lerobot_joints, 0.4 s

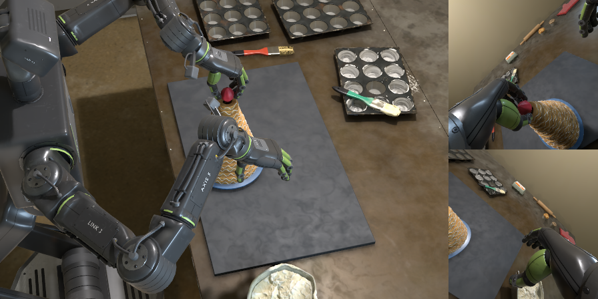R joints 108 60 -83 108 81 -81 44, 498 -253 1079, 0 0 -100, 100 10 0, 78, tips 15 0 124, 21 94 126, 4 93 126, -13 94 122, -28 93 108. L joints 107 20 -81 102 71 -92 75, 482 -4 1086, 3 0 -100, -99 10 -3, 27, tips 16 -26 125, 21 -68 125, 4 -68 126, -13 -62 122, -28 -64 109. Torso joints 363. Base. Camera 202 -1134 2288, 15 62 -77, 97 -23 0
{"right_j1.pos": 108.5, "right_j2.pos": 59.8, "right_j3.pos": -83.5, "right_j4.pos": 108.4, "right_j5.pos": 80.7, "right_j6.pos": -81.4, "right_j7.pos": 44.1, "right_grip.pos": 81, "right_thumb_x.pos": 15.2, "right_thumb_y.pos": 0.3, "right_thumb_z.pos": 124.3, "right_index_x.pos": 20.8, "right_index_y.pos": 93.6, "right_index_z.pos": 125.7, "right_middle_x.pos": 3.6, "right_middle_y.pos": 93.2, "right_middle_z.pos": 125.6, "right_ring_x.pos": -12.9, "right_ring_y.pos": 93.5, "right_ring_z.pos": 121.5, "right_little_x.pos": -27.6, "right_little_y.pos": 93.4, "right_little_z.pos": 107.7, "left_j1.pos": 107.4, "left_j2.pos": 19.8, "left_j3.pos": -80.5, "left_j4.pos": 102.2, "left_j5.pos": 71.3, "left_j6.pos": -92.2, "left_j7.pos": 75.2, "left_grip.pos": 28, "left_thumb_x.pos": 15.9, "left_thumb_y.pos": -25.5, "left_thumb_z.pos": 124.6, "left_index_x.pos": 21.0, "left_index_y.pos": -67.8, "left_index_z.pos": 125.3, "left_middle_x.pos": 4.4, "left_middle_y.pos": -67.7, "left_middle_z.pos": 125.6, "left_ring_x.pos": -12.7, "left_ring_y.pos": -62.1, "left_ring_z.pos": 121.8, "left_little_x.pos": -27.6, "left_little_y.pos": -64.0, "left_little_z.pos": 109.0, "t1.pos": 363.4, "forward.pos": 0.0, "left.pos": 0.0, "turn_left.pos": 0.0}

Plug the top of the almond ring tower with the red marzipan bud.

{"right_j1.pos": 108.5, "right_j2.pos": 59.4, "right_j3.pos": -83.4, "right_j4.pos": 108.3, "right_j5.pos": 80.6, "right_j6.pos": -81.6, "right_j7.pos": 44.3, "right_grip.pos": 82, "right_thumb_x.pos": 15.2, "right_thumb_y.pos": 0.6, "right_thumb_z.pos": 124.4, "right_index_x.pos": 20.8, "right_index_y.pos": 93.8, "right_index_z.pos": 125.7, "right_middle_x.pos": 3.7, "right_middle_y.pos": 93.9, "right_middle_z.pos": 125.5, "right_ring_x.pos": -12.8, "right_ring_y.pos": 93.6, "right_ring_z.pos": 121.5, "right_little_x.pos": -27.8, "right_little_y.pos": 94.9, "right_little_z.pos": 107.5, "left_j1.pos": 107.3, "left_j2.pos": 20.3, "left_j3.pos": -80.5, "left_j4.pos": 102.6, "left_j5.pos": 71.3, "left_j6.pos": -92.2, "left_j7.pos": 75.1, "left_grip.pos": 13, "left_thumb_x.pos": 16.0, "left_thumb_y.pos": -32.1, "left_thumb_z.pos": 123.5, "left_index_x.pos": 20.4, "left_index_y.pos": -65.1, "left_index_z.pos": 125.1, "left_middle_x.pos": 3.9, "left_middle_y.pos": -64.8, "left_middle_z.pos": 124.7, "left_ring_x.pos": -12.7, "left_ring_y.pos": -62.0, "left_ring_z.pos": 121.8, "left_little_x.pos": -27.5, "left_little_y.pos": -64.0, "left_little_z.pos": 109.0, "t1.pos": 363.4, "forward.pos": -0.2, "left.pos": 0.0, "turn_left.pos": 0.0}
